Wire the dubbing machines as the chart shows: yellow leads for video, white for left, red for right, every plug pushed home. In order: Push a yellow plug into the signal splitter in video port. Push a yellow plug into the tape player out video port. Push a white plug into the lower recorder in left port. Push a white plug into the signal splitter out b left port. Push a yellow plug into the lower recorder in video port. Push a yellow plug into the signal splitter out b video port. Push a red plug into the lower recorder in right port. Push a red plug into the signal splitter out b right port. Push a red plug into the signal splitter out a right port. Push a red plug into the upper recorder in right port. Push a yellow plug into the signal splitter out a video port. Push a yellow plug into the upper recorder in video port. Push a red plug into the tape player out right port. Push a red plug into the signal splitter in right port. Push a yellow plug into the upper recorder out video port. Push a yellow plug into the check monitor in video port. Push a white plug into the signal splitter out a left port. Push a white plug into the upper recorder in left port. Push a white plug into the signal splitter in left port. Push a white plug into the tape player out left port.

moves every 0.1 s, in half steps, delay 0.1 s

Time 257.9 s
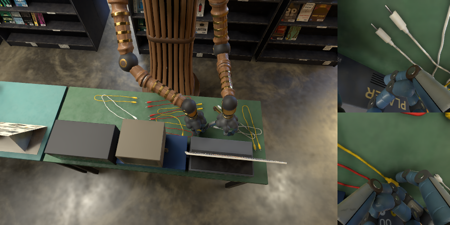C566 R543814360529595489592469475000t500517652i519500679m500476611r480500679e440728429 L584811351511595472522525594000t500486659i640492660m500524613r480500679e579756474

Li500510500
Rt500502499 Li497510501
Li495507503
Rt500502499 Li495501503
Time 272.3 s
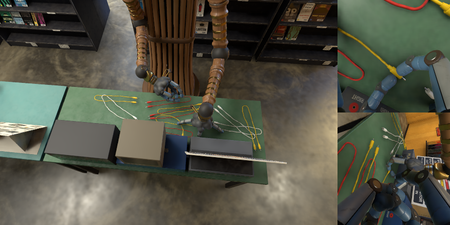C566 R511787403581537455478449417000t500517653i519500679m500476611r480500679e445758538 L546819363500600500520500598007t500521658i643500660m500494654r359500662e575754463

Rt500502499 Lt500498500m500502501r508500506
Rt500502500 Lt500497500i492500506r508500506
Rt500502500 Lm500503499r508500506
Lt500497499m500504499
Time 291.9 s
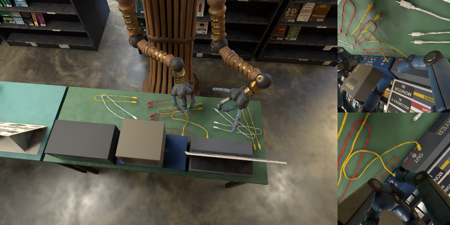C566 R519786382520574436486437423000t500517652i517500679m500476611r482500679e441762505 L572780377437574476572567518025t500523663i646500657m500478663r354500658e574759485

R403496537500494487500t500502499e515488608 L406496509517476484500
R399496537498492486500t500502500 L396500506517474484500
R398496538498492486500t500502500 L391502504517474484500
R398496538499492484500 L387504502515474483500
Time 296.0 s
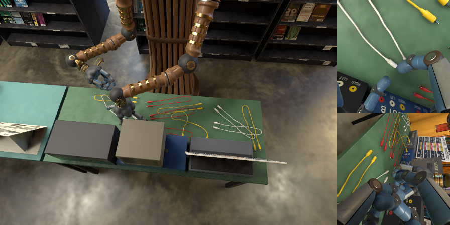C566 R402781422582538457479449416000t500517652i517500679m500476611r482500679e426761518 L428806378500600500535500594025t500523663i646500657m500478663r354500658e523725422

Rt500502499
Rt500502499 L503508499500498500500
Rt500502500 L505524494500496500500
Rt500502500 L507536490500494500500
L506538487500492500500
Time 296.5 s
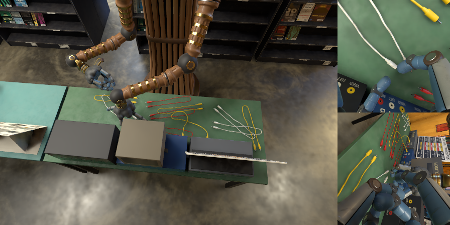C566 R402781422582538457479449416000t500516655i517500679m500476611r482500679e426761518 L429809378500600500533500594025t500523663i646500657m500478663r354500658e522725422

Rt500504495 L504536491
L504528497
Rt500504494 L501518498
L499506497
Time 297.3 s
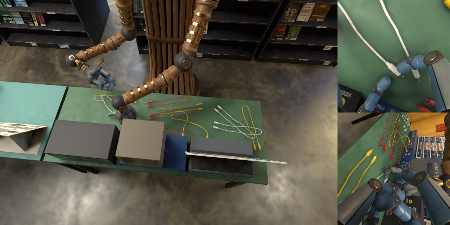C566 R402781422582538457479449416000t500517652i517500679m500476611r482500679e426761518 L429818374501600500530499595025t500523663i646500657m500478663r353500657e517724424

L502504501
Rt500502499
Rt500502499 Lt500500501
Rt500502500
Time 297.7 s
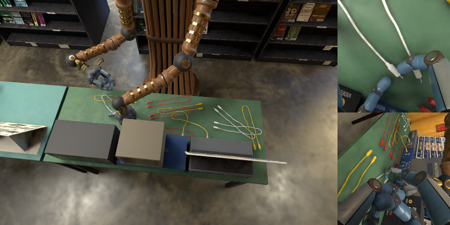C566 R402781422582538457479449416000t500517653i517500679m500476611r482500679e426761518 L429819374501600500530499595024t500522662i646500657m500478662r353500657e516724424

Rt500502500 Lt500501501m500498501
Rt500502498 Lt500500501m500500501
Rt500504495 Lt500494501m500506501
Rt500504494 Lt500497500m500501500
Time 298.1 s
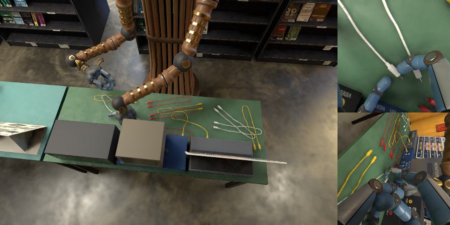C566 R402781422582538457479449416000t500515656i517500679m500476611r482500679e426761518 L428819374501600500530499595024t500522662i646500657m500478662r353500657e516724424

Rt500504495 Lt500497498i498500502m500505497r504500503
Lt500494496i495500504m500509494r507500506
Lt500493496i492500506m500511493r508500506
Li492500506m500508496r508500506
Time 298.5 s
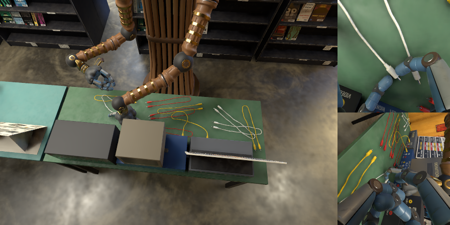C566 R402781422582538457479449416000t500517652i517500679m500476611r482500679e426761518 L429819374501600501530499595012t500516660i644500659m500484660r357500660e516724424

Li492500506r508500506
Rt500502498 Li492500506m501506497r508500506
Rt500502499 Lt500496498i492500506
Li492500505r508500506
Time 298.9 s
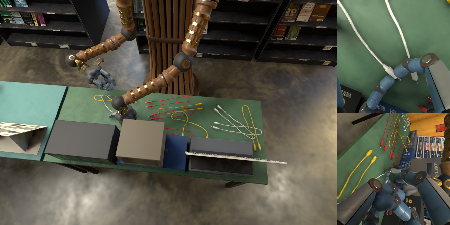C566 R402781422582538457479449416000t500517652i517500679m500476611r482500679e426761518 L429819374501600500530499595006t500514659i639500663m500488659r362500664e517724424

Rt500502499 Li492500505m500506496
Rt500502500 L504498502t500496498i492500505m500507496
Rt500502500 L505492503i492500505
Rt500502498 L504486504t500495497i493500505r508500505
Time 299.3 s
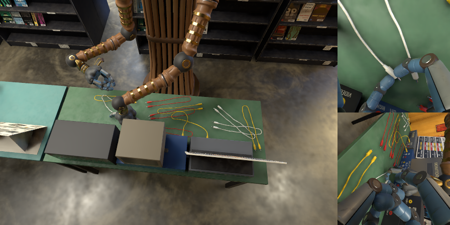C566 R402781422582538457479449416000t500516655i517500679m500476611r482500679e426761518 L429819374501600500530500595006t500513660i636500664m500488659r363500665e517724424

Rt500504495 L504482504i494500504m501508495r508500505
Rt500504494 L502480505t500497498i494500504m501505497r508500505
Rt500504495 L502480505t500499500i494500504m501502499r508500505
Rt500503496 L503484504i494500503r507500504
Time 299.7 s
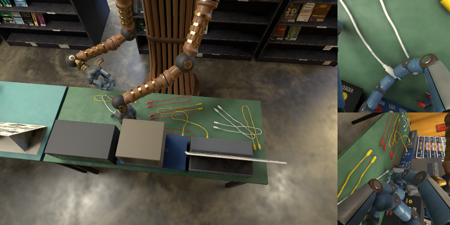C566 R402781422582538457479449416000t500516654i517500679m500476611r482500679e426761518 L429815374500600500530500595005t500513660i628500670m500488660r373500672e519725423

Li495500503r504500502
L504496502t500498499i495500503
Lr501500500
Rt500502499 Li497500502r501500500
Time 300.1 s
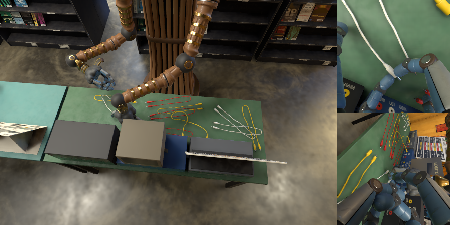C566 R402781422582538457479449416000t500517652i517500679m500476611r482500679e426761518 L429813374501600500530500595006t500514661i621500674m500488660r380500675e520725423

Lm500503498r502500500
Rt500502499 L504492506496504503500r501500500
Rt500502499 L504484513492510507500
Rt500502500 L508478520488516510500
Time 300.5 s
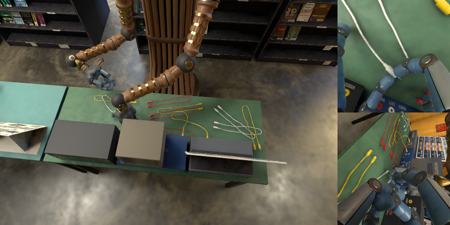C566 R402781422582538457479449416000t500517653i517500679m500476611r482500679e426761518 L429813375500600499531501595006t500513661i619500676m500488660r382500676e521726423

Rt500502500 L511472523486520511500
L511474528485522513500t500497498i499500500m500504497r501500501
Rt500504495 L511476528485522513500t500496498i498500501m500505497e558530518
L512478526485522513500t500496497m500506496r502500501
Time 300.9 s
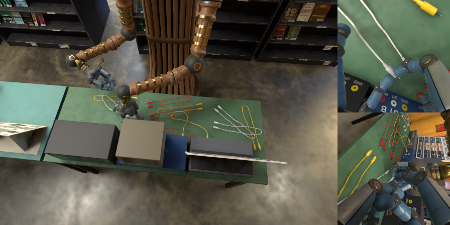C566 R402781422582538457479449416000t500515656i517500679m500476611r482500679e426761518 L430808379491599490544514589006t500513661i618500676m500488660r382500676e533733427

Rt500504494 L511482523485522513500t500495497m500508495
L509486522485522513500t500495496m500509494r502500501
L507488521485522513500t500494495i499500500m500509493
L510488521485522513500t500493495m500510493
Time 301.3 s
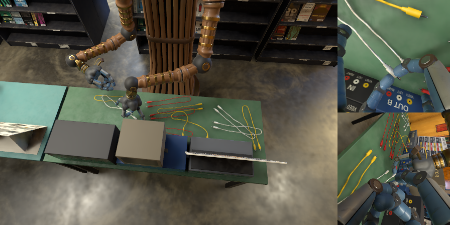C566 R402781422582538457479449416000t500517652i517500679m500476611r482500679e426762518 L432803384478596480556529577005t500513662i617500677m500488661r384500677e545740433

L511490519484524514500
R508502497t500502498 L509490518484524514500e547520530
R519508489t500502499 L507492517487522513500
R530514481 L510492516487522513500
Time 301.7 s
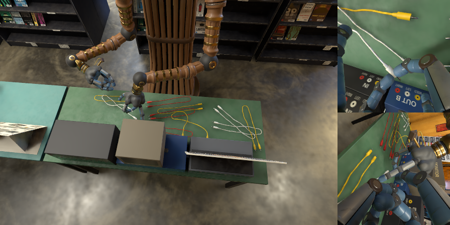C566 R403782421582538457479449416000t500517652i517500679m500476611r482500679e426762518 L433801387465590474565544562005t500513662i616500677m500488661r384500677e556746441

R537518476t500502500 L510492516484522514500
R542520474t500502500 L509494518484522514500
R545524473t500502500 L508494515485522513500
R543524472t500503498 L508494515485522513500
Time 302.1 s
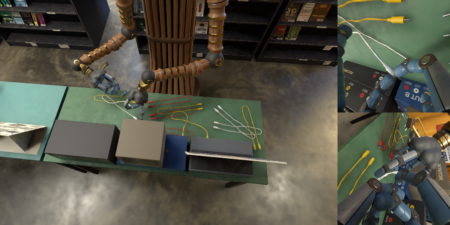C566 R410786416582538457479449416000t500516655i517500679m500476611r482500679e426761520 L434799391451582471569557544005t500513662i616500677m500488661r384500677e566749449

R540520473t500504495 L509496513487522513500
R537516476 L509498513487522513500e548488497
R530514479t500504494 L508498511487520512500
R524514483 L507498508488516510500
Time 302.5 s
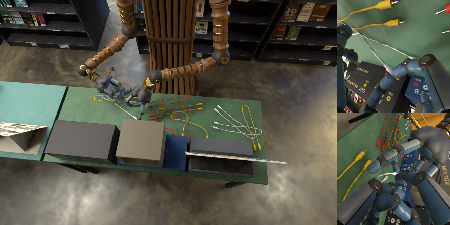C566 R419791410582538457479449416000t500516654i517500679m500476611r482500679e427761521 L435798394439573471569568525005t500513662i616500677m500488661r384500677e575749451

R520512487 L507500508491514509500
R515506492 L505500507495510506500t500495496m499509494
Rt500502498 Lt500495497m499507495
Rt500502499 Lt500498498m499504497
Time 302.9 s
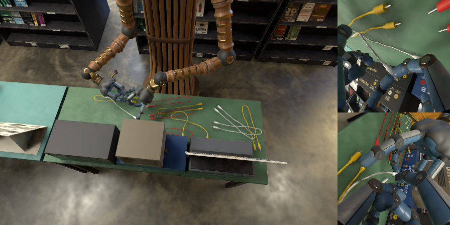C566 R423793406582538457479449416000t500517652i517500679m500476611r482500679e427761521 L435798395431567473567573513005t500513662i616500677m500488661r384500677e582747450

Li501500500r499500499
Rt500502499 Li502500500r498500499
R507502499t500502499 Lt500497498i502500499
R517506497503500499500t500502500
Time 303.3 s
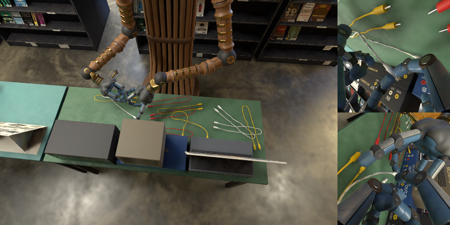C566 R423793406582538457479449416000t500517653i517500679m500476611r482500679e427761522 L435798395431567473567573513005t500513662i617500676m500488661r384500677e582746449

R526510497504502500500t500502500
R531512496505504503500t500502498
R530512495504504502500t500504495
R526508493t500504494 Li501500500m500504497r499500499
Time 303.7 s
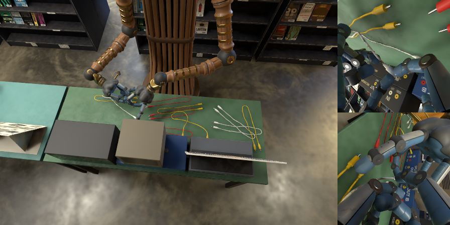C566 R428796405581540457478452415000t500515656i517500679m500476611r482500679e427761524 L435798395431567473567573513005t500513662i618500676m500488661r383500676e582746449

R520506492t500504495
R515506492502500501500t500503496
R509504496
R504500500
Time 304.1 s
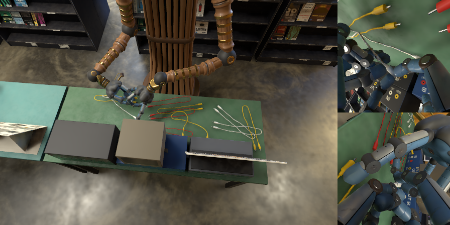C566 R433798403581540457478453415000t500517652i517500679m500476611r482500679e427761524 L435798395431567473567573513005t500513662i619500676m500488661r382500675e582746449

hold
Rt500502499
Ri498500500
Rt500502499i491500498r509500498
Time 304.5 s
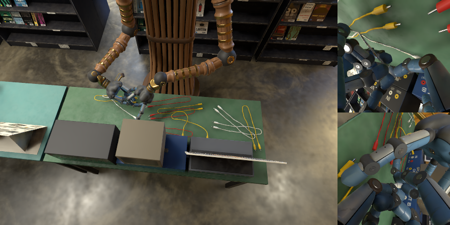C566 R433798403580541457478453415000t500517653i517500679m500476611r482500679e427761524 L435798395431567473567573513005t500513662i619500676m500488661r382500675e582746449

Rt500502499
Rt500502500i490500497r509500497
Rt500502500r511500496
Ri490500495r511501495
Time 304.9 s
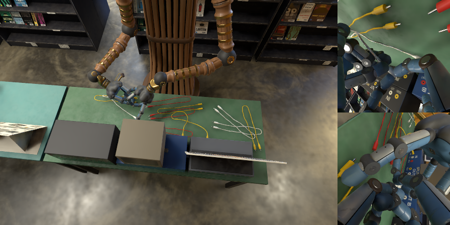C566 R433798403580541457478453415000t500516655i510500678m500476611r488500679e427761524 L435798395431567473567573513005t500513662i619500676m500488661r382500675e582746449

Rt500504495i486500492r512501494
Ri484500490r515501491
Rt500504494r516502490
hold
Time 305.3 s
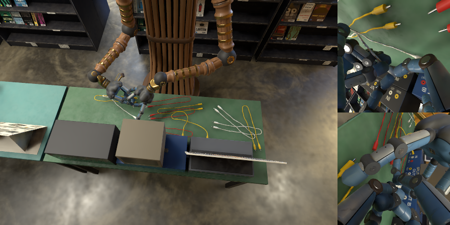C566 R433798403580541457478453415000t500517653i510500678m500476611r490500679e427761524 L435798395431567473567573513005t500513662i619500676m500488661r382500675e582746449

hold
hold
hold
hold
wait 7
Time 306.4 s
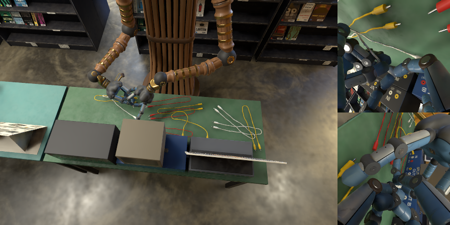C566 R433798403580541457478453415000t500516652i509500678m500476611r490500679e427761524 L435798395431567473567573513005t500513662i619500676m500488661r382500675e582746449

hold
hold
hold
hold
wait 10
